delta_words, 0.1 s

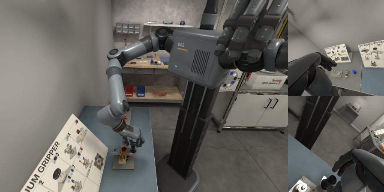R -33 568 478, -1 100 0, 100 1 4, 35, tips 17 21 124, 26 72 125, 6 72 124, -13 40 67. L 179 42 262, 0 100 0, 74 0 67, 96, tips 17 13 122, 29 -106 123, 6 -107 125, -18 -107 121. Base. Camera 700, 2 51 86, 100 -4 0

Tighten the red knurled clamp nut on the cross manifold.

R left 17 up 17 away 1 cw 17 open 2t500498500i500502500m500502500r500500500 L away 1 tipaway 0 B500500500
